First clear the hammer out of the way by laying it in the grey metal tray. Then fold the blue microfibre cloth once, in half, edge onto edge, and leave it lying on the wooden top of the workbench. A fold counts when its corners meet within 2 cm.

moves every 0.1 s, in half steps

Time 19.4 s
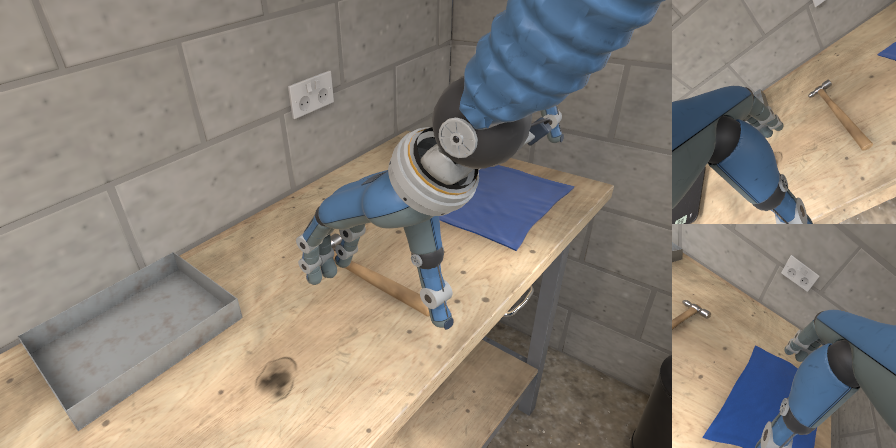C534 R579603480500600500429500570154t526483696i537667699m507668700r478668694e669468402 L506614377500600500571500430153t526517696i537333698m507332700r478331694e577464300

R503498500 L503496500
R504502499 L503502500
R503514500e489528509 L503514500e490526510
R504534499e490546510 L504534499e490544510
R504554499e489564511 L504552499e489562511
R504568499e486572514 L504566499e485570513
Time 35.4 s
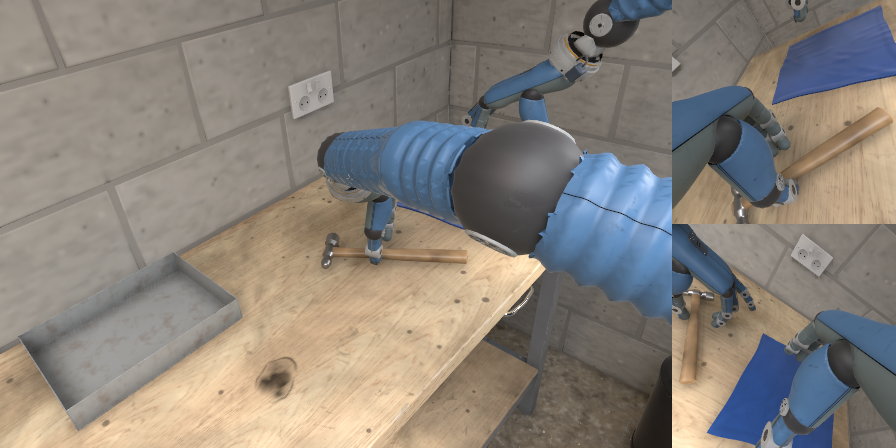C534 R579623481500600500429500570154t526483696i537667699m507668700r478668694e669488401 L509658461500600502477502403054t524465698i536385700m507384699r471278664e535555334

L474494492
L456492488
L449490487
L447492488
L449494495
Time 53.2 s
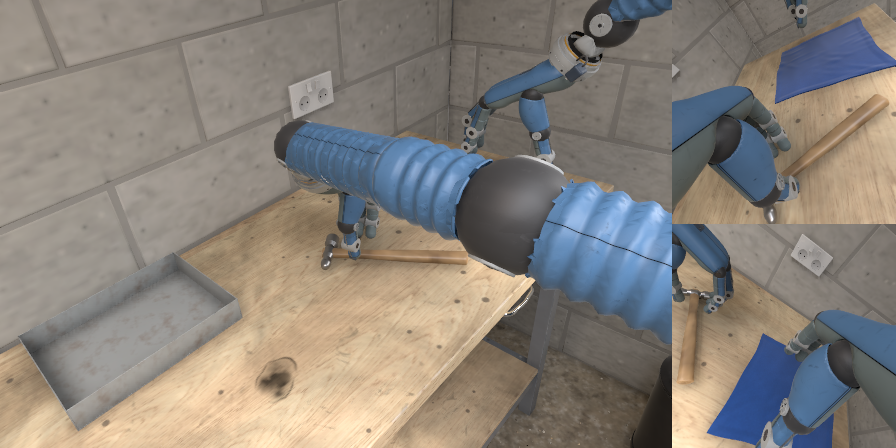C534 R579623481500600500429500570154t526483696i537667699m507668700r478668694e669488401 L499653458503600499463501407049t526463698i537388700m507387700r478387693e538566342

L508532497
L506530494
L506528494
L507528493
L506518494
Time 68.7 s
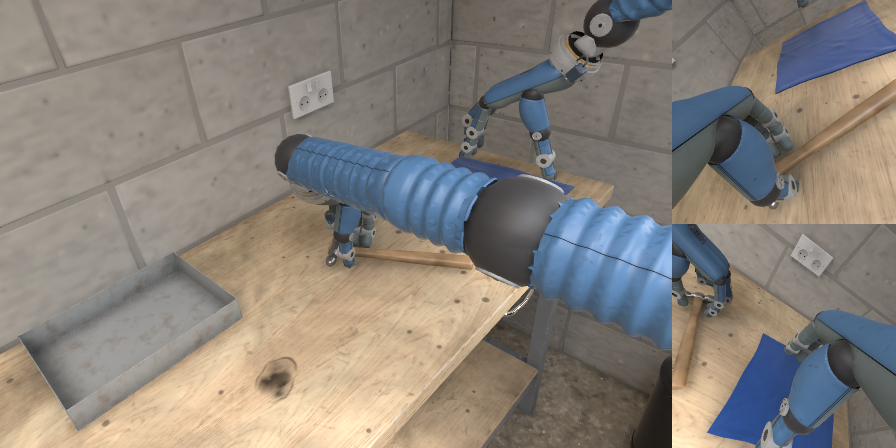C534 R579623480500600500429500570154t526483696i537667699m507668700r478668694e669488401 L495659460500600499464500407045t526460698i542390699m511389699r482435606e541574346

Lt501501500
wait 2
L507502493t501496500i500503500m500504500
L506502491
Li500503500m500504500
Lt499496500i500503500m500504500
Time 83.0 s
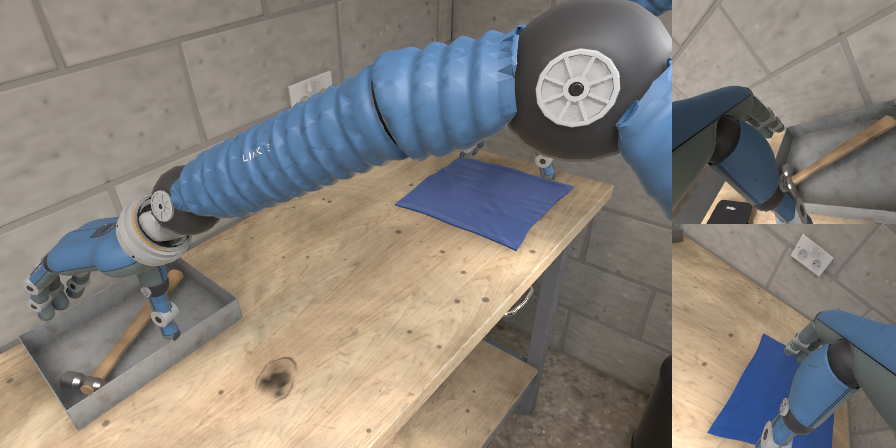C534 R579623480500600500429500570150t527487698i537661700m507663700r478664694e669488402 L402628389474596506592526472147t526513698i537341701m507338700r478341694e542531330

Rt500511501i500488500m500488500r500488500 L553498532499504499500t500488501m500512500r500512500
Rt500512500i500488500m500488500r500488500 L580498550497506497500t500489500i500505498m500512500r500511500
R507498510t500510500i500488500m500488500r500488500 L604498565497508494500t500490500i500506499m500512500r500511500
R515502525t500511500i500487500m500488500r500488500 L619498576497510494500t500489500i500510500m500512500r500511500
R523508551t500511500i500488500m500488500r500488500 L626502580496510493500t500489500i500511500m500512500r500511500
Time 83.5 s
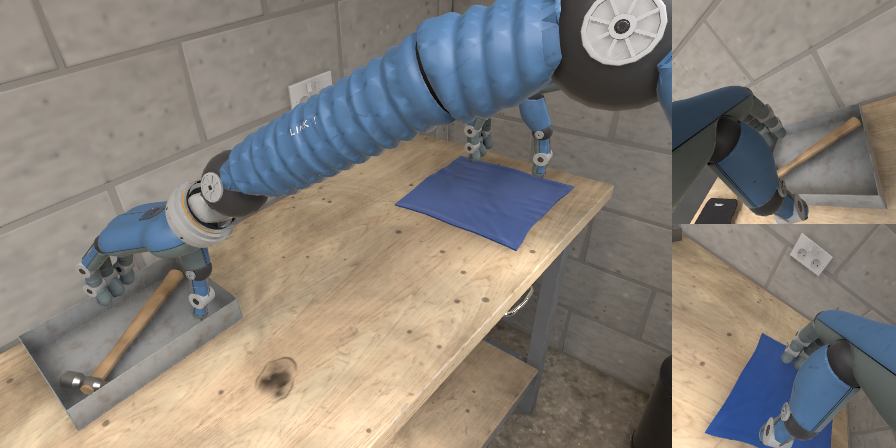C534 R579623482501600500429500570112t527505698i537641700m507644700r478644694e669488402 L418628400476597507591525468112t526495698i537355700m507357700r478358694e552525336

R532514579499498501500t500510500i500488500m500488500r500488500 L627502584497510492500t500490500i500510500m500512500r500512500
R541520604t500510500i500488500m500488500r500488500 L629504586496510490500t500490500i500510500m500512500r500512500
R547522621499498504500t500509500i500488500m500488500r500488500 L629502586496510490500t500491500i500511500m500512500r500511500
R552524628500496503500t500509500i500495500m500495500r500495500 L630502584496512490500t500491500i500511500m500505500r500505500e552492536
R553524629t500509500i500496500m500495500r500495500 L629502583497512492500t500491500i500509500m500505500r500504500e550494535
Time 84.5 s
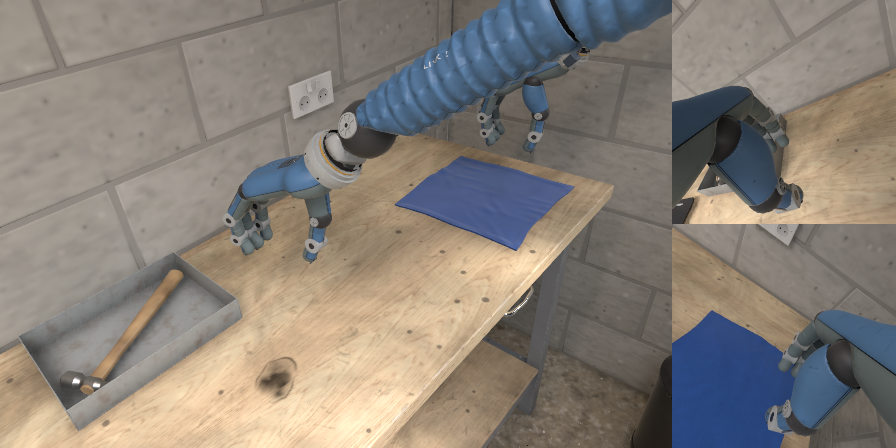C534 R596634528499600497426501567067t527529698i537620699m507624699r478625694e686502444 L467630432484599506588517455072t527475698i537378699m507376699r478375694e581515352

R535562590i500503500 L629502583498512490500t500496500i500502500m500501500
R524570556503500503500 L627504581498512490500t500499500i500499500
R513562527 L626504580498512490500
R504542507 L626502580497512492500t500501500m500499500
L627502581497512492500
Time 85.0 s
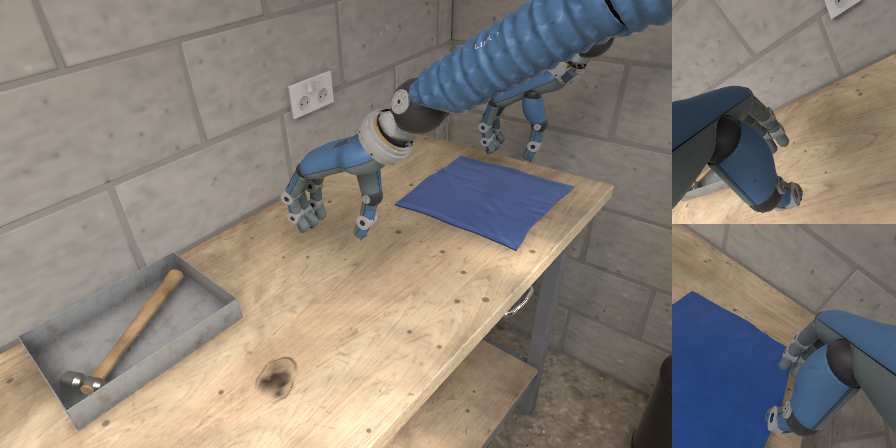C534 R600646539499600497425501566072t527526698i537624699m507624700r478625694e690513457 L491632448489599505585512449071t527474698i537377699m507376699r478375694e593515357

L627502581497510492500e526520522
L627504581498510493500e510518515
R500498497 L626502580498510493500e496516510
L624502581500512492500e487518510
L626500580500512492500e478520509
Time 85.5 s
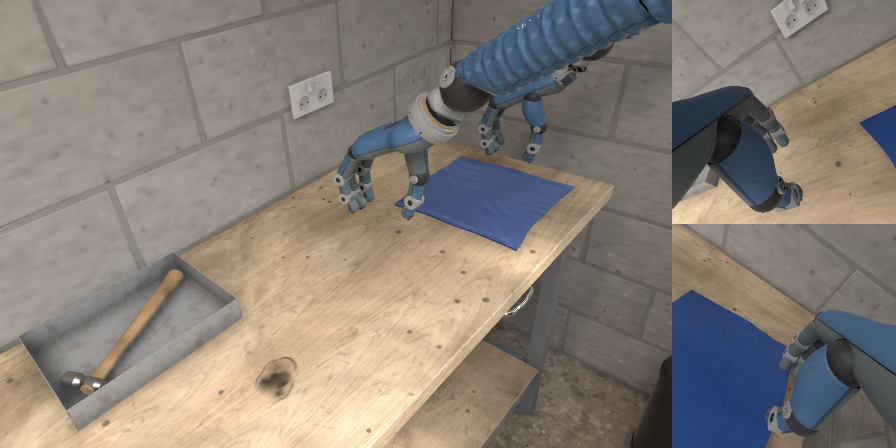C534 R600646539498600498425500567072t527526698i537624699m507624700r478625694e689513457 L516633465493600503582508443072t527474698i537377699m507376699r478375694e601515360

L624500581500512492500e470526510
L626502580500512492500e461532512
L626500580500512492500e455540518
L624502579500512492500e451548519
L624506579500512492500e448560525
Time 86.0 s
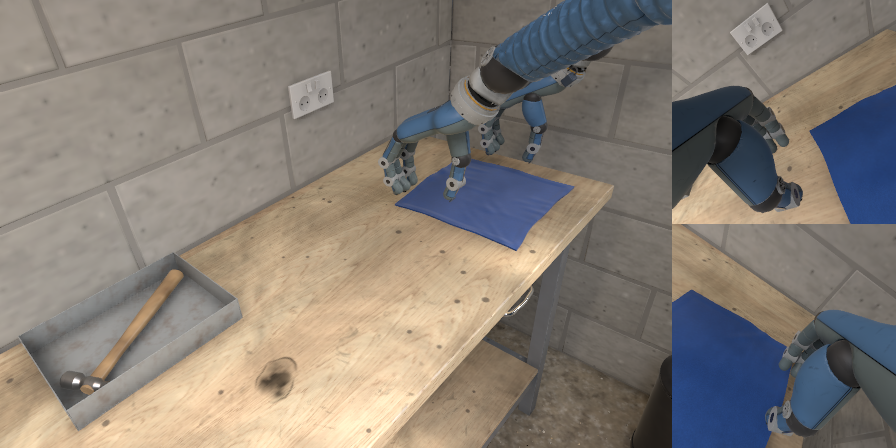C534 R600646539498600498425500567072t527526698i537624699m507624700r478625694e689513457 L541634481497600502578504437072t527474698i537377699m507376699r478375694e599518361

L612522572500512492500e447572529
L591546558e445584533
L563562539501506493500e447584532
L536562521503504494500e448574525
L517548508e456558516
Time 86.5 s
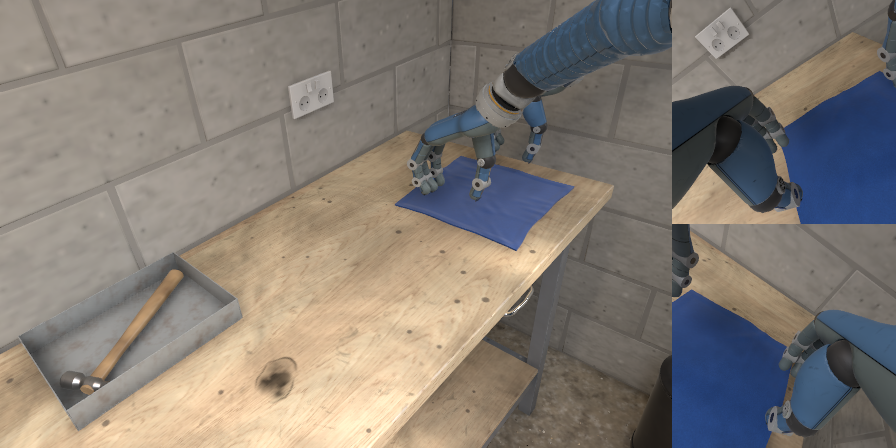C534 R600647539498600498425500567072t527526698i537624699m507624700r478625694e689513457 L556643491499600500575501434072t527474698i537377699m507376699r478375694e592529366

Le468542510
L503510494
hold
hold
hold
R499496496
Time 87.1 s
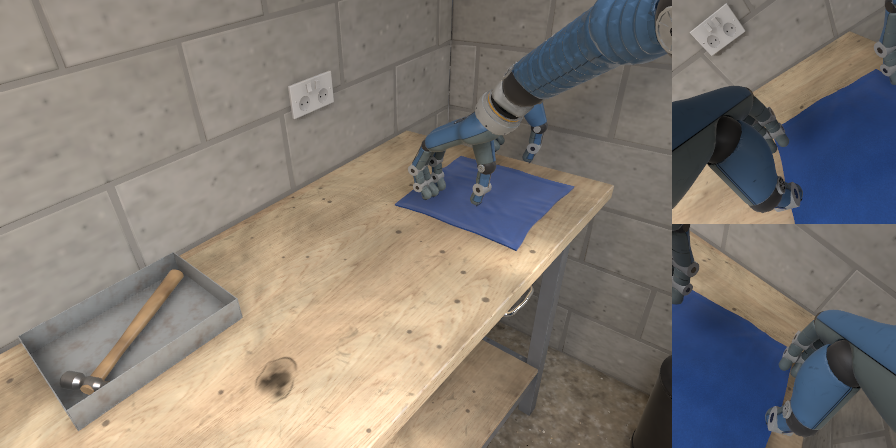C534 R600646539498600498425500567072t527526698i537624699m507624700r478625694e689513457 L556646491501600502575501434072t527474698i537377699m507376699r478375694e589530366

hold
hold
R498492493 L498498493
R498492493 L497498492
R498492493
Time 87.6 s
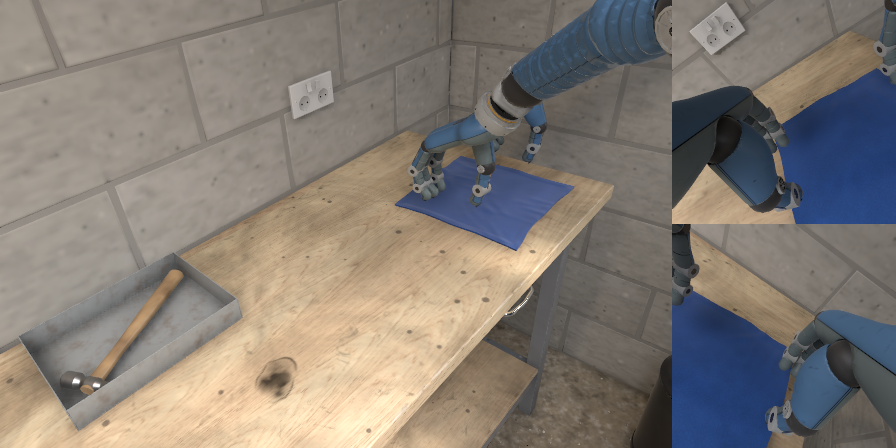C534 R600646538498600498425500567072t527526698i537624699m507624700r478625694e689513457 L556646491501600502575501434072t527474698i537377699m507376699r478375694e589530366

hold
hold
hold
R500514497 L501516496e480540512
R500534497 L501536496e472552515
R500554500 L501554496e462566516
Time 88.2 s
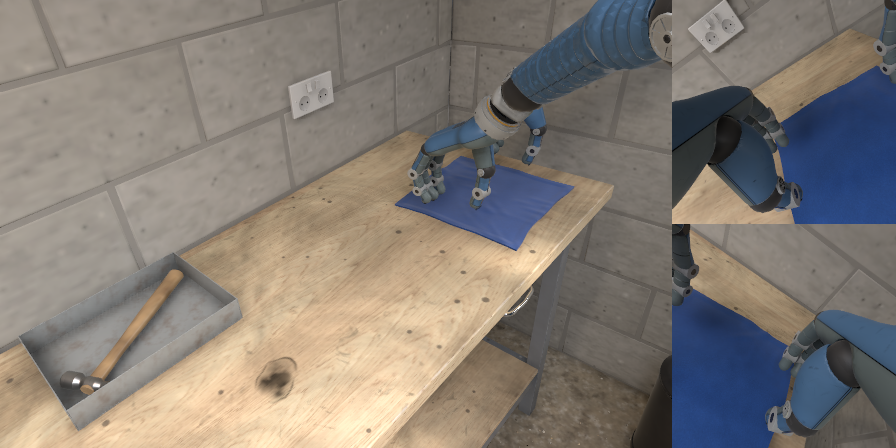C534 R600649538498600498425500567072t527526698i537624699m507624700r478625694e689514457 L556649491501600501575500434072t527474698i537377699m507376699r478375694e588532366

R500562500 L500562497e461570518
R500556500 L497556497e458570515
R501546496 L500548494e459566513
R501526496 L500530494e469554509
hold
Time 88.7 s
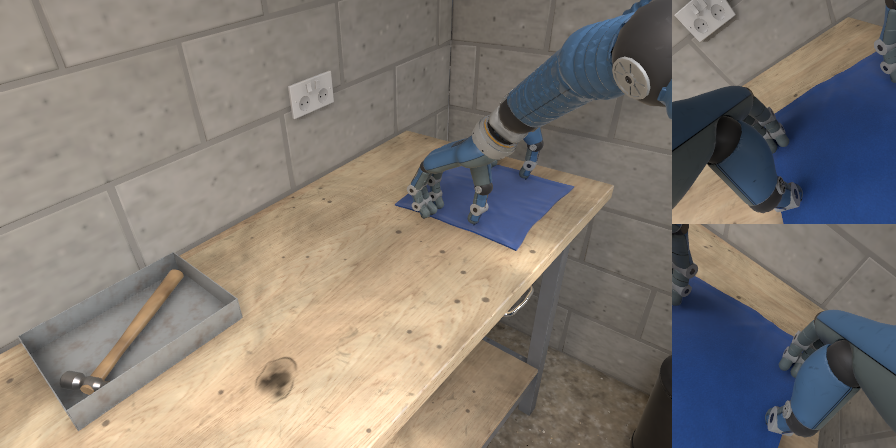C534 R600658539498600499425499567072t527526698i537624699m507624700r478625694e687520461 L555658491500600502575501434072t527474698i537377699m507376699r478375694e582539367

R503506494
Li500499501
hold
Lm499501501
Rt500504500i500496500m500496499r500496500 Lt500496500i500504500m499504500r500505500
Rt500505500m500495500r500495500 Lt500495500i500506500m500505500
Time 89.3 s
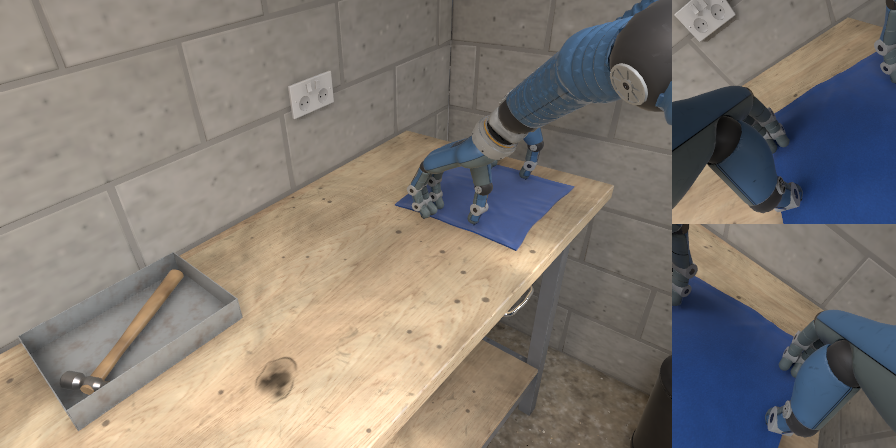C534 R600658539498600499425499567072t527526698i537623699m507623699r478624694e687520461 L555658491501600502575501434071t526474698i537377700m507377700r478376694e580540367

Ri500496500r500495500 L503506494m500505500r500505500
Rt500505500i500496500m500496500r500495500 Lt500495500i500506500m500505500r500505500
Rt500504500i500496500m500495500r500495500 Lt500495500i500506500m500505500r500506500
Rt500504500i500496500r500495500 Lt500495500i500506500m500505500r500506500
Rt500504500i500496500m500496500r500495500 Lt500495500i500507500m500505501r500506500
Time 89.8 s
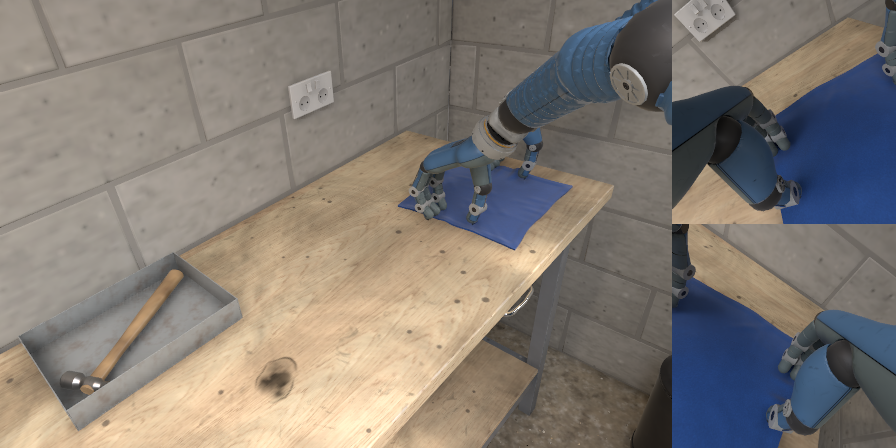C534 R600658539498600499425499567061t526530698i537617699m507616699r478616694e687520461 L555658491501600502575501434059t526470698i536386700m507384699r478385694e580540367

Rt500505500i500496500m500496500r500495500 Lt500494500i501507500m500504501r500506500
Rt500505500i500496500m500496500r500495500 Lt500494500i501507500m500505500r500506500
R501504496t500505500i500496500m500496501r500495500 L503504494t500494500i500507500m500506500r500506500
Rt500506500i500496500m500496501r500495500 L503506494t500493500i500507500m500506500r500506500
Rt500506500i500496500m500496500r500495500 Lt500493499i500507499m500505500r500506500
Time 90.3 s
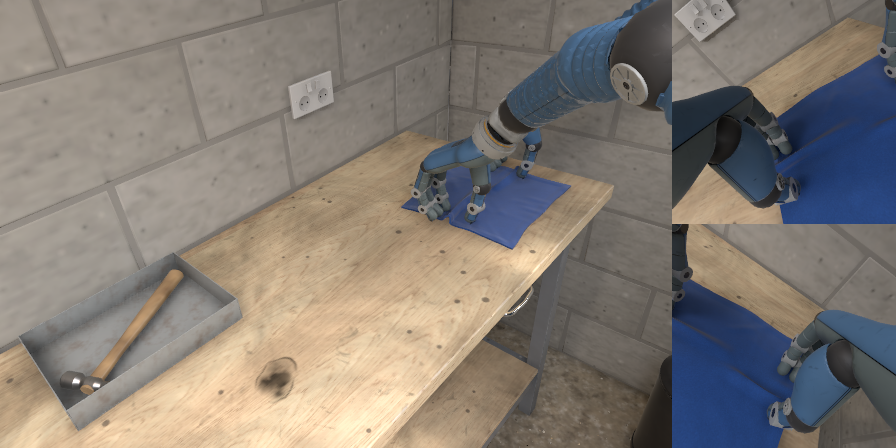C534 R600658539498600498425500567051t527534698i537611700m507611700r478608694e687520461 L555658491501600502575501434044t526465699i537396700m507393700r478395694e580540367

Rt500506500i500496500m500495500r500495500 Lt500493499i500508499m500505500r500506500
R503504494t500506500i500496500m500495500r500495500 Lt500493500i500507500m500505500r500506500
Rt500507499i500496500m500495500r500495500 Li500505500m500505500r500506500
Rt500507499i500496500m500495500r500495500 Lt500494500i500506500m500505500r500506500
Rt500506499i500496500m500495500r500495500 Lt500493499i500507499m500505500r500506500
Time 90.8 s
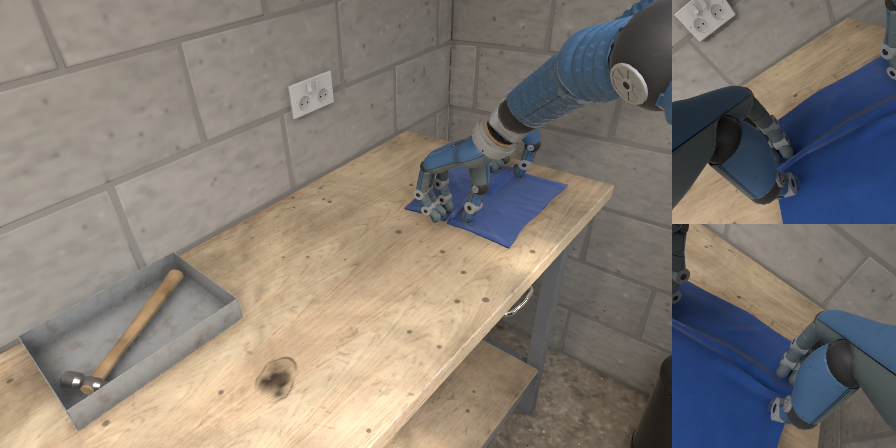C534 R600658539498600498425500567037t527542698i537606700m507604699r478600694e687520461 L555658491501600502575501434029t526458699i537404700m507401699r478404694e580540367

Rt500505500i500496500m500496500r500495500 Lt500492499m500505500r500506500
Ri500495500m500496500r500495500 L501504496t500493500i500506500m500505500r500506500
R503504494t500504500i500495500m500496500r500495500 Lt500494500m500504500r500506500
Rt500505500i500495500m500496500r500495500 Lt500494500i500505500m500504500r500506500
Rt500505500i500495500m500496500r500495500 L503506494t500493500i500506500m500504501r500506500
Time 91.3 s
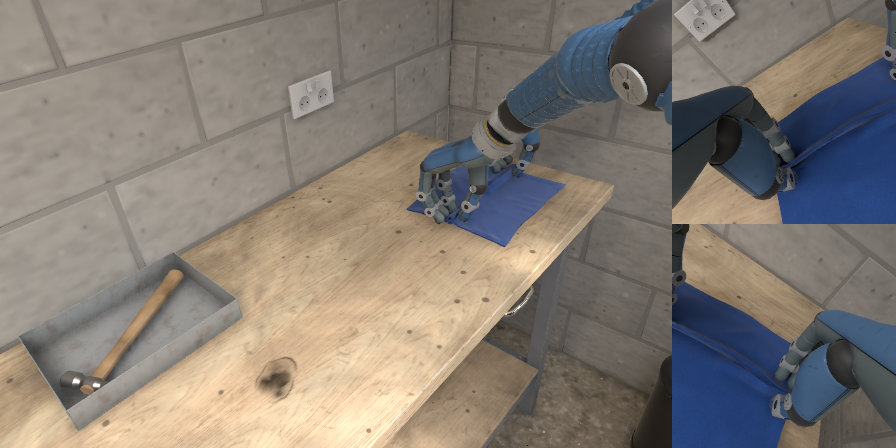C534 R600658539498600499425499567026t527547698i537599700m508597699r478592694e687520461 L555658491501600502575501434013t526449698i537412700m507408699r478414694e580540367

Rt500505500i500495500m500496500r500495500 Lt500493500i500506500m500504501r500505499
Rt500506500i500495500m500496500r500495500 Lt500493499i500507499m500505500
Rt500506500i500495500m500496501r500495500 Lt500492499m500506499
Rt500506500i500495500m500496501r500495500 Lt500497499i500503499m500506500r500501500
R501506496t499506500i500494500m500496500r500495500 Lm500505500
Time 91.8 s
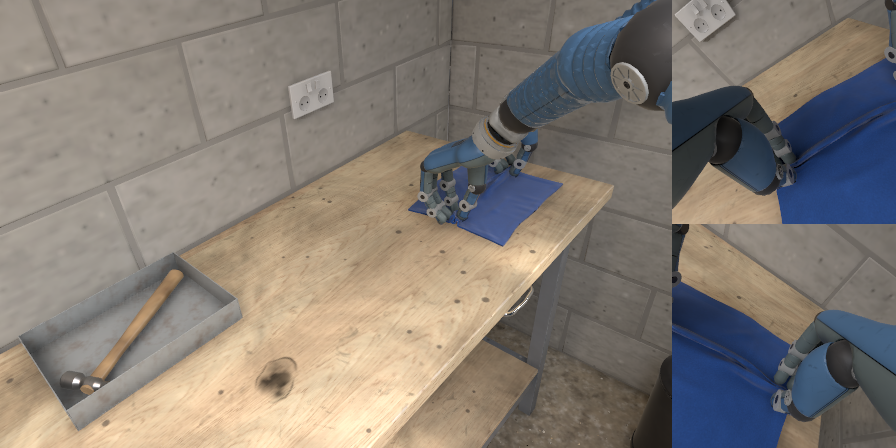C534 R600658538498600498425499567013t527553698i537592700m508592700r478585694e687520461 L555658491501600502575501434004t526445699i537417701m507415700r478419693e581540367

Rt499507500i500494500m499495500 Lt500495499i500503499m500501500
Rt499507500i500494500m499495500 Lt501484496i499509497m500502498
R504504496t500502499i500493499m500495500 Lt502472492i499515495m500505497
Ri500492499m500494500 Lt504464488i499520492m500508496
Ri500496499m500494500 Lt504465487i499521491
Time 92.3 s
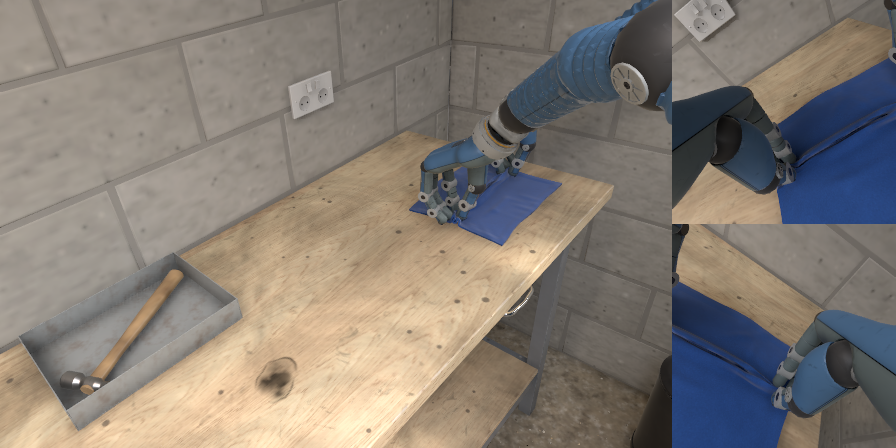C534 R600658539498600499425499567004t527555699i537586701m507585700r478581694e687520461 L556658491501600502575501434000t527443699i537418701m507417699r478419693e581540367

Rt501517496i500492497m500497498 Lm501508496
R503506494t502530491i499487494m501496496 Lt503466487
Rt503538487i499481492m501494495
hold
hold
Rm501492496
R501504496
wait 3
R500486497503500500500 L500488497500500503500
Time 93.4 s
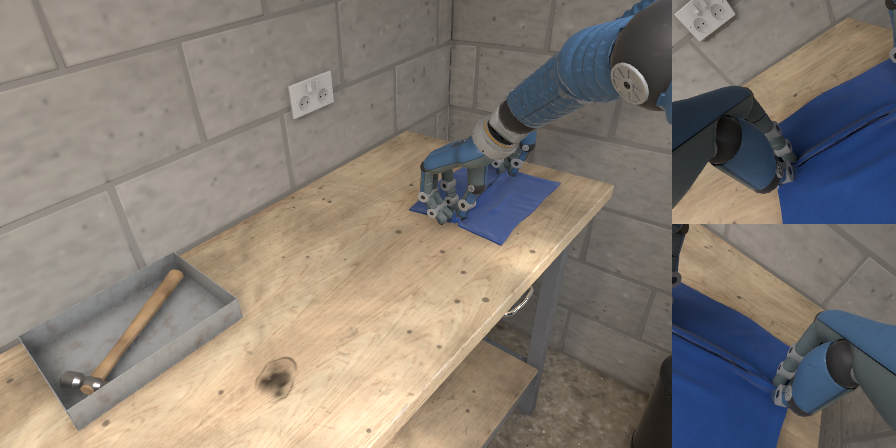C534 R600658538498600498426499567000t528559698i537586701m507584699r478581694e687520461 L555658491501600502575501434000t527442698i538417701m507418699r478419693e580540367

R500464497506500503500 L500468497503500506500
R499428499510500507500 L499432499504500510500e497484492
R497394500514498511500 L499396499509500514500e498466484
R494366503517498514500 L497366500510500515500
R490358504517498514500 L494356503512500517500
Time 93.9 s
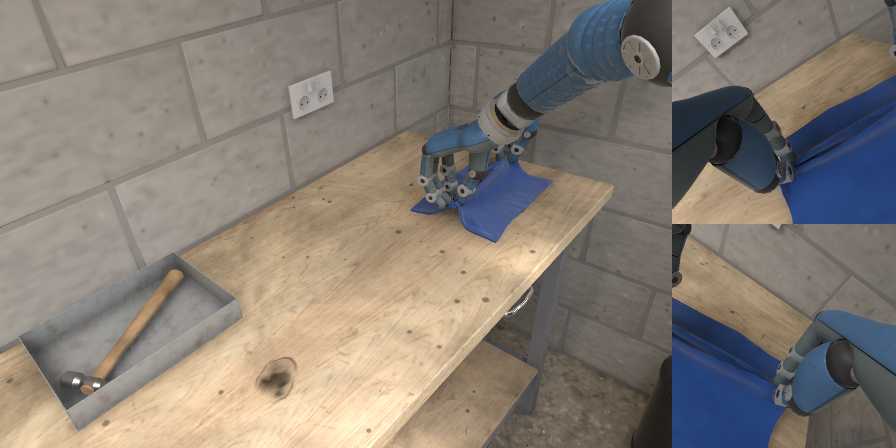C534 R599648539494600504426493566000t528560698i537586701m507584699r478581694e693512457 L555649492495600505575507434000t527441698i538416701m508418699r478419693e582532364

R487364510516500512500 L493362507512502514500
R485378513513500513500 L487376510512500514500e515468487
R485404513510500510500 L489402509509500511500e508482491
R487428507507500507500 L490430504e503496497
R493456502504500504500 L497458500
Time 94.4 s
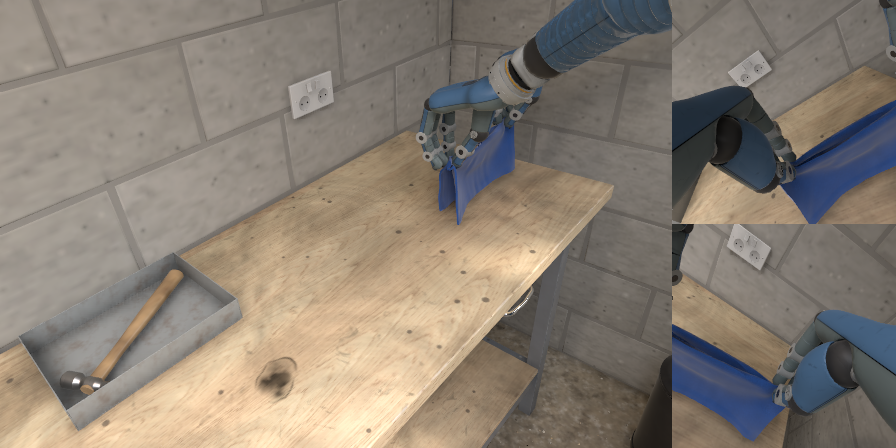C534 R596624542485598514427479565000t528560698i537587701m507584699r478581694e699503451 L552624494486598512573519435000t527441698i538416701m507418699r478419693e586521359

L499478499501500501500
hold
R500496497
hold
hold
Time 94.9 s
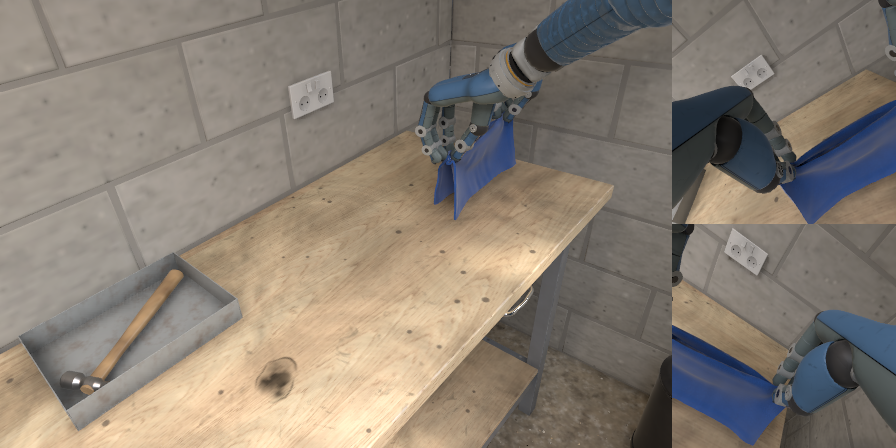C534 R595621543484597515427478565000t528560698i537587701m507584699r478581694e700502451 L552621494485598513573520435000t527441698i538416701m507418699r478419693e587520358

hold
hold
R503496497
hold
hold
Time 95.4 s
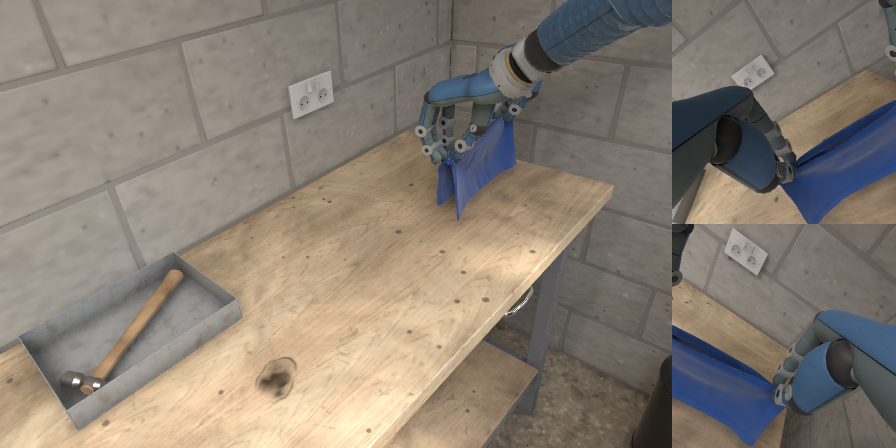C534 R595621543484597515427478565000t528560698i537587701m507584699r478581694e700502451 L552621494485598513573520435000t527441698i538416701m507418699r478419693e587520358

hold
hold
hold
hold
hold
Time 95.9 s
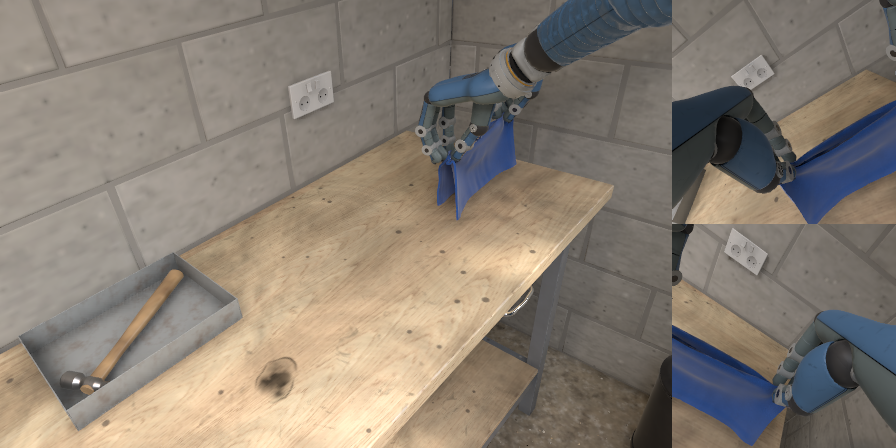C534 R596621543484597515427478565000t528560698i537587701m507584699r478581694e700502451 L552621494485598513573520435000t527441698i538416701m507418699r478419693e587520358

hold
hold
hold
hold
hold
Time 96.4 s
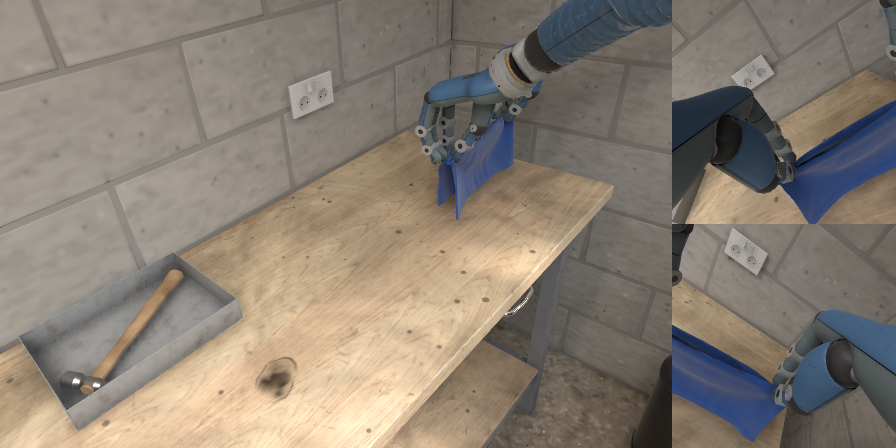C534 R596621543484597515427478565000t528560698i537587701m507584699r478581694e700502451 L552621494485598513573520435000t527441698i538416701m507418699r478419693e587520358

hold
hold
hold
hold
hold
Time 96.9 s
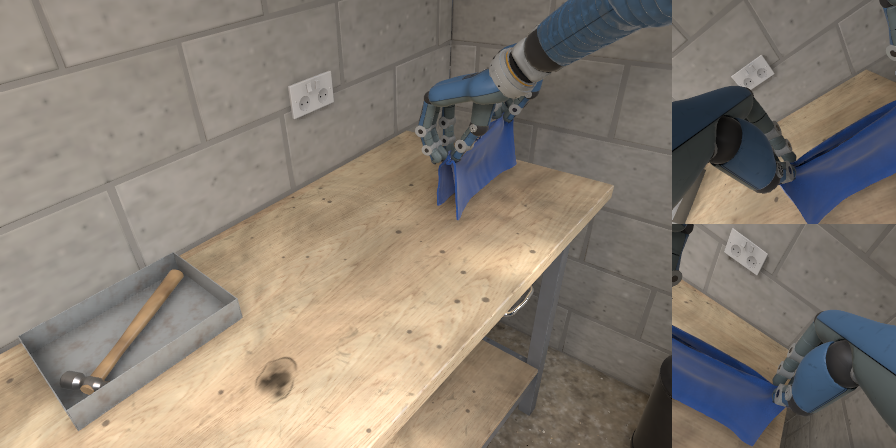C534 R596621543484597515427478565000t528560698i537587701m507584699r478581694e700502451 L552621494485598513573520435000t527441698i538416701m507418699r478419693e587520358

hold
hold
hold
hold
hold
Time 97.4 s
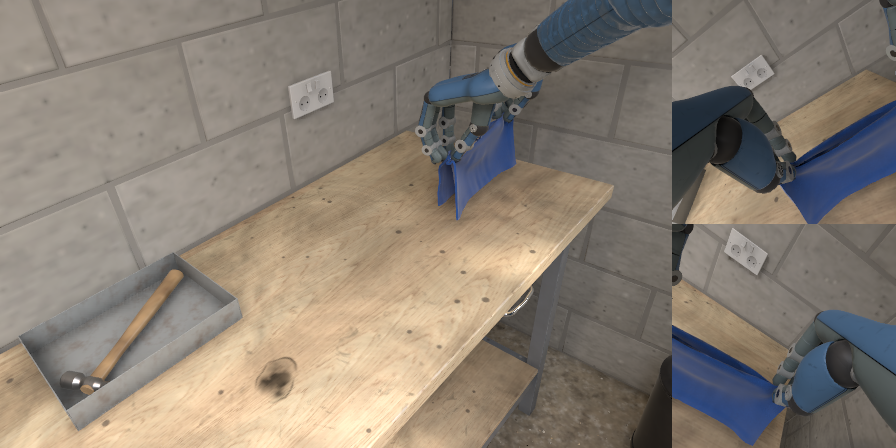C534 R596621543484597515427478565000t528560698i537587701m507584699r478581694e700502451 L552621494485598513573520435000t527441698i538416701m507418699r478419693e587520358

hold
hold
hold
hold
hold
hold
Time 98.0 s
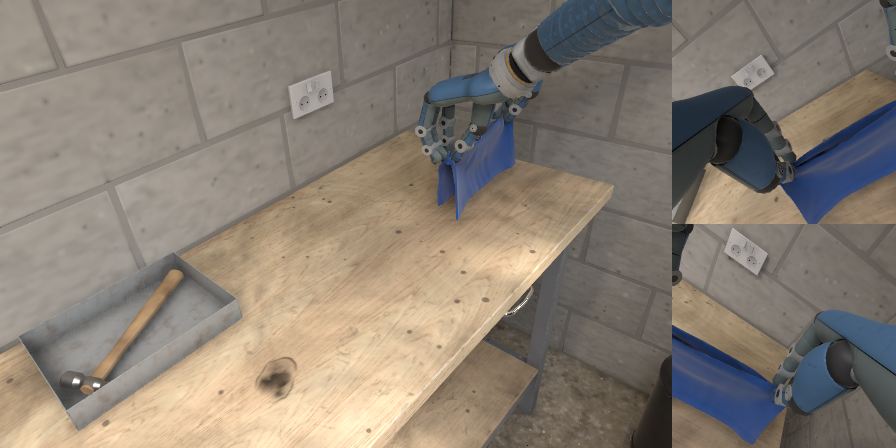C534 R596621543484597515427478565000t528560698i537587701m507584699r478581694e700502451 L552621494485598513573520435000t527441698i538416701m507418699r478419693e587520358

hold
hold
R494498503506500506500 L494498500506500506500e497522514
R487502507511500511500 L489502506510500513500e502522516
R483512512517498520500 L482508510519500521500e510524521
R486520512523498525500 L483518512522500527500e513528524
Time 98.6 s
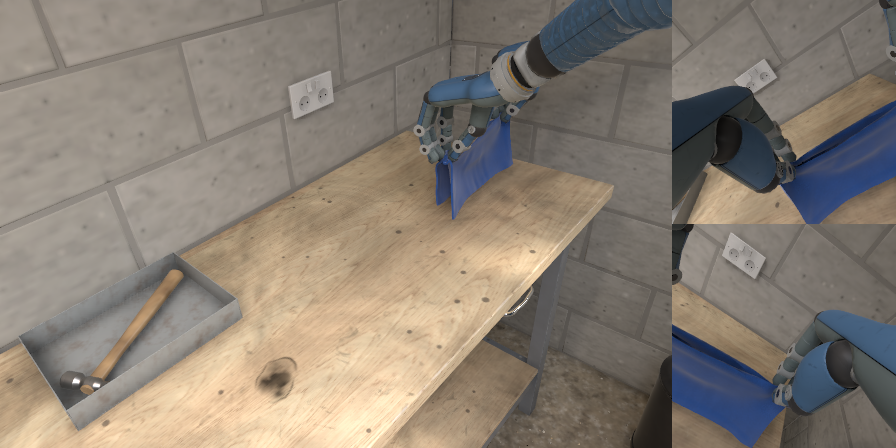C534 R594622544480596520428472563000t528561698i537587701m507584699r478581694e702504453 L550622496480597517572526436000t527441698i538416701m507418699r478419693e588520359

R508530491522500527500 L503530491524500526500e509524520
R536538468519500524500 L532540470523502525500e495522511
R560540444514500520500 L556544445517502520500e475522503
R570538431510498515500 L570542434513500515500e456528499
R572538428507498510500 L574542429507500510500e443538501
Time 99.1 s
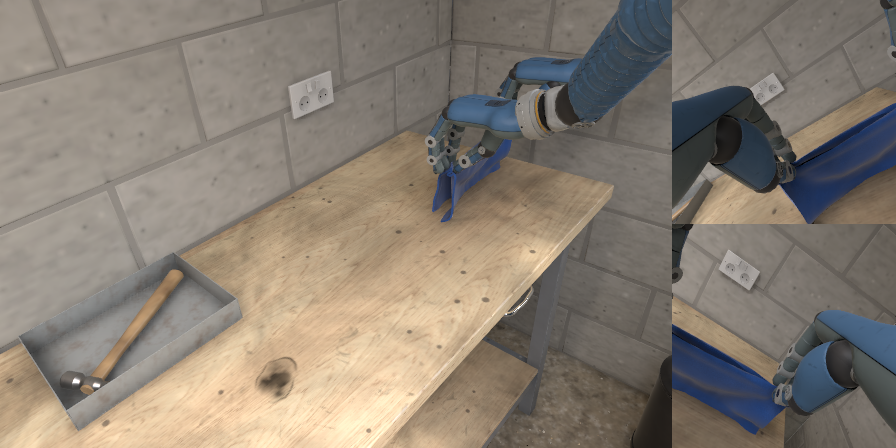C534 R599629540466588532434453558000t528561698i537587701m507585699r478581694e717511462 L555628492465589531566547441000t527440698i538416701m507417699r478419693e587521359

R570544431504498507500 L572546431504500507500e441548504
R568552435503498506500 L570552434504500504500e459546511
R567558437501498504500 L568558435504500504500e485540519
R568560438501498504500 L567560437504500504500e496542524
R567562439501498504500 L567564437501500504500e488556527
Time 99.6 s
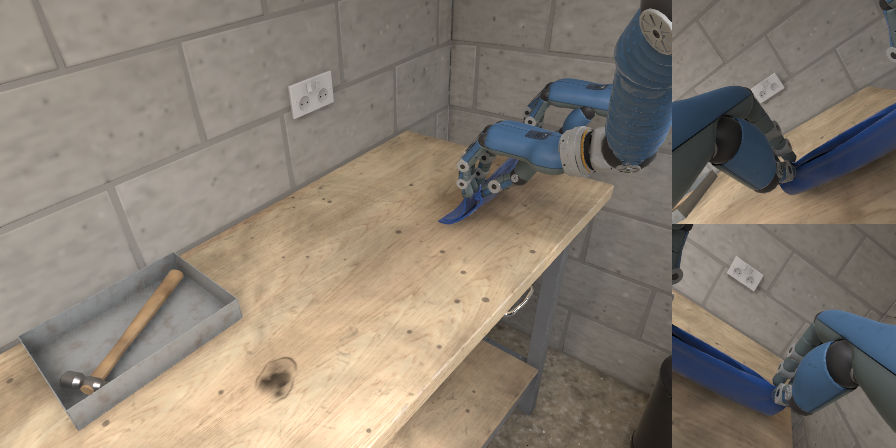C534 R611637529461585536436447556000t528561698i537587701m507585699r478581694e731517468 L567637481461585535563552443000t527440698i538416701m507417699r478419693e581526360

R565564438501498504500 L565566435501498504500e491562530
R563564438501498504500 L563566435501498504500e484574531
R560560441501500504500 L561562440501498504500e485574530
R557554447 L557554444e491566527
R546540455501500501500 L547542454500500503500e500550523
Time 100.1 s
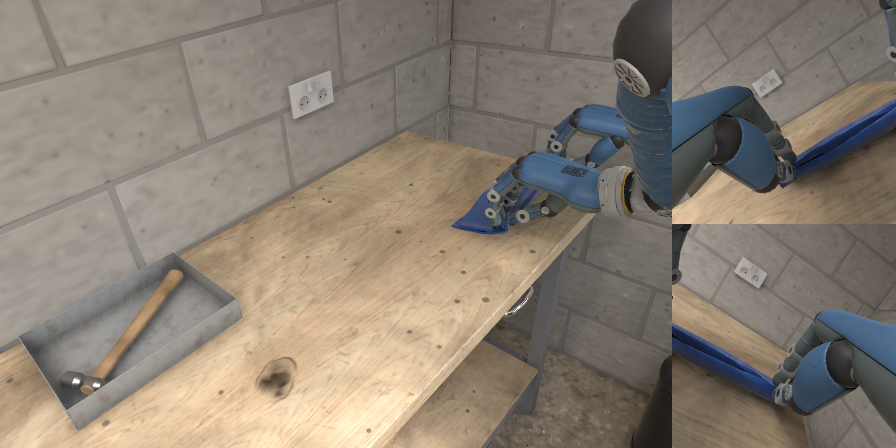C534 R625650517458582538438443555000t528562698i537587701m507585699r478581694e740527473 L581650469458583538562557445000t527440698i538416701m507417699r478419693e578537365

R535528467 L535530464
R521514478 L521516476
hold
hold
hold
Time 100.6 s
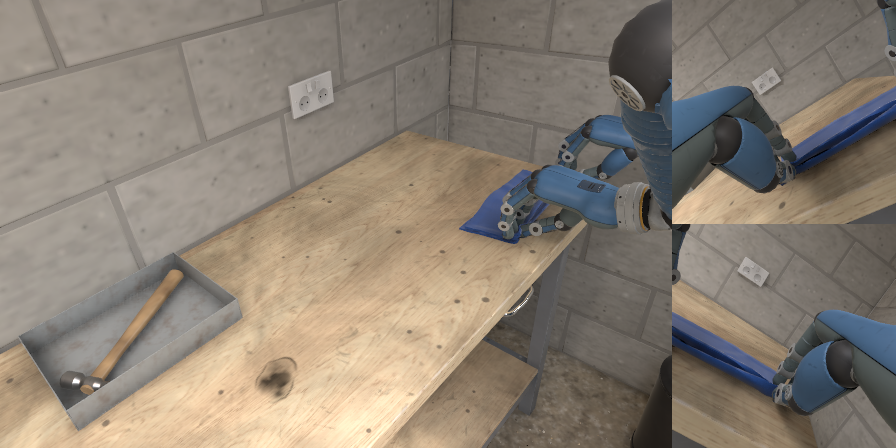C534 R629654513458582538438443554000t528562698i537587701m507585699r478581694e742530474 L586655464458582538561557445000t527440698i538416701m507417699r478419693e579541366

hold
R503496497 L500496497
Lt503469488i497522491
Rt501520492i499488494m500499497r499507500 Lt501480492i498512495m500500498r499493501
Rt499498498i500507499m500513500r499520501 Lt500501498i499489501m500486500r500490499
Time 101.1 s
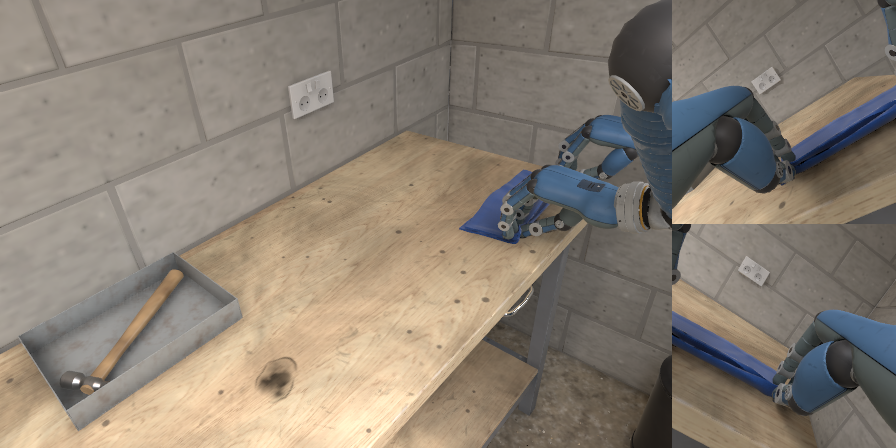C534 R629655513458582538438443554000t528562698i537588701m507586699r478582694e743530474 L586655464458582538561557445000t526440698i536415701m507417699r478418694e579541366

R500496497500500500500t499482500i500517499m500514499r500525500 Lt500517500i500480499m500477501r500474500
Rt499478501i500518500m500517500 Lt500520501i500478499m500479501
R500496497t499480501i500516499m500514501r500510499 Lt500518501i500484498m500487500r500484501
Rt500493500i500506499m500509501r500504500 Lt500507500i500494499r500495500
Ri500500499r500502500 Lm500499500
